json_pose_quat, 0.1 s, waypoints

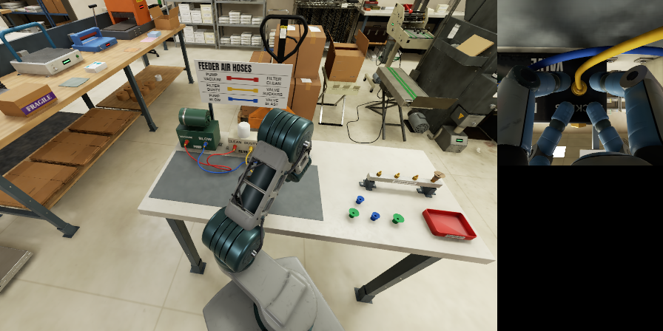R 568 -334 63, 72 -49 -49, 68 40 61, 35, tips 0 -29 158, 29 0 158, 0 25 157, -25 0 156. Base. Head -27 46. Camera 12 127 706, 62 -31 -72, -45 -89 0
{"arm": {"position": [0.568, -0.334, 0.063], "rotation": [0.505, 0.548, 0.665, 0.044], "gripper": 0.035, "thumb": [0.000, -0.029, 0.158], "index": [0.029, 0.000, 0.158], "middle": [0.000, 0.025, 0.157], "ring": [-0.025, 0.000, 0.156]}, "base": [0.000, 0.000, 0.000], "head": [-0.468, 0.806]}

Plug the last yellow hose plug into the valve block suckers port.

{"arm": {"position": [0.560, -0.327, 0.071], "rotation": [0.501, 0.551, 0.666, 0.043], "gripper": 0.046, "thumb": [0.000, -0.032, 0.158], "middle": [0.000, 0.034, 0.159], "ring": [-0.034, 0.000, 0.159]}, "base": [0.000, 0.000, -0.001], "head": [-0.465, 0.805]}
